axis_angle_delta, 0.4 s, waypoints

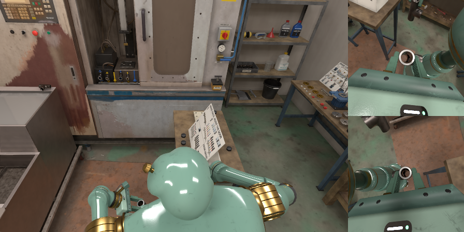R 295 -110 1058, 14 53 -84, 97 -25 0, 31. L 293 136 1053, 1 -78 -62, -100 -2 1, 37. Base. Camera -258 155 1991, 76 -23 -61, -26 -97 3

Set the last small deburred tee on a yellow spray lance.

right position: 0.2 0.0 0.0; rotation: 0.59 0.74 0.33 0.1; gripper: 0.0
left position: 0.2 0.1 0.1; rotation: -0.87 0.47 0.13 0.2; gripper: 0.0
base: 3.7 10.6 -3.8
